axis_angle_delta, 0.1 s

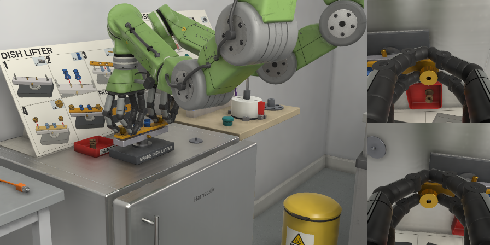R 490 -115 90, 0 0 -100, -4 100 0, 0, tips 18 -4 146, 18 7 146, -18 18 146, -18 -18 146. L 505 32 93, 0 0 -100, 17 99 0, 0, tips 18 4 146, 18 -6 146, -18 -17 146, -18 18 146. Base. Camera -214 927 422, 51 -82 -27, -85 -53 1

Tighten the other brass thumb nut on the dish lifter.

right position: 0.0 0.0 0.0; rotation: -0.20 -0.35 -0.92 0.1; gripper: 0.0; thumb: 0.0 0.9 -0.4; index: 0.0 -1.3 -0.7; middle: 0.0 -1.3 -0.5; ring: 0.0 1.4 -0.5
left position: 0.2 0.6 0.0; rotation: 0.00 0.00 -1.00 19.5; thumb: 0.0 -1.8 -1.0; index: 0.0 2.7 -1.6; middle: 0.0 2.5 -1.2; ring: 0.0 -2.5 -1.2
base: 0.0 0.0 0.0
